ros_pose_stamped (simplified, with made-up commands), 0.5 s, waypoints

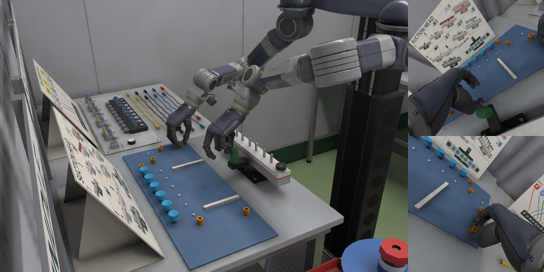R 524 -254 19, 0 0 -100, 100 0 0, 7, tips 15 34 124, 23 57 125, 6 55 125, -10 43 55, -22 42 51. L 491 -9 89, 0 0 -100, -100 1 0, 33, tips 16 -27 123, 23 -75 125, 7 -76 125, -10 -40 66, -21 -39 60. Base. Camera 946 848 625, -38 -81 -45, -90 44 -3
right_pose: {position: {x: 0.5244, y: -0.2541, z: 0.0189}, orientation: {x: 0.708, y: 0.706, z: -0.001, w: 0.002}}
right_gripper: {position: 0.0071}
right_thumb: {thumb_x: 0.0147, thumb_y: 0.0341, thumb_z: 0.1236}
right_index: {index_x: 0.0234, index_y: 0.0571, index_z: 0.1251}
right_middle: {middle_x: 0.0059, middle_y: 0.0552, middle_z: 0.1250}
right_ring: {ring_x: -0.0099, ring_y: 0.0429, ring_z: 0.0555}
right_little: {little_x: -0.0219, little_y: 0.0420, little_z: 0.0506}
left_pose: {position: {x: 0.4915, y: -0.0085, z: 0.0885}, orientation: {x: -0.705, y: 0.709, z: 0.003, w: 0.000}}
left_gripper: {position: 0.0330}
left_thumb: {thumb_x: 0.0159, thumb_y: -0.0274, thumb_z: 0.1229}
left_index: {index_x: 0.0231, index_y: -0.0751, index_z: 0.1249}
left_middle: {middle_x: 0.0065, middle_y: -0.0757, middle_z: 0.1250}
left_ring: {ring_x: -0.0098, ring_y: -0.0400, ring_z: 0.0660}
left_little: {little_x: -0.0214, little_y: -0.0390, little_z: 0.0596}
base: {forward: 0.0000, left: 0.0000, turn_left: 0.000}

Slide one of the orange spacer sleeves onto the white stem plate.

right_pose: {position: {x: 0.5242, y: -0.2539, z: 0.0191}, orientation: {x: 0.708, y: 0.706, z: -0.001, w: 0.002}}
right_gripper: {position: 0.0000}
right_thumb: {thumb_x: 0.0148, thumb_y: 0.0424, thumb_z: 0.1214}
right_index: {index_x: 0.0230, index_y: 0.0525, index_z: 0.1233}
right_middle: {middle_x: 0.0057, middle_y: 0.0518, middle_z: 0.1237}
right_ring: {ring_x: -0.0101, ring_y: 0.0427, ring_z: 0.0556}
right_little: {little_x: -0.0214, little_y: 0.0415, little_z: 0.0509}
left_pose: {position: {x: 0.4718, y: -0.0110, z: 0.0887}, orientation: {x: -0.705, y: 0.709, z: 0.003, w: 0.002}}
left_gripper: {position: 0.0422}
left_thumb: {thumb_x: 0.0155, thumb_y: -0.0178, thumb_z: 0.1245}
left_index: {index_x: 0.0232, index_y: -0.0755, index_z: 0.1249}
left_middle: {middle_x: 0.0065, middle_y: -0.0764, middle_z: 0.1249}
left_ring: {ring_x: -0.0098, ring_y: -0.0399, ring_z: 0.0659}
left_little: {little_x: -0.0207, little_y: -0.0392, little_z: 0.0591}
base: {forward: -0.0003, left: -0.0001, turn_left: 0.000}
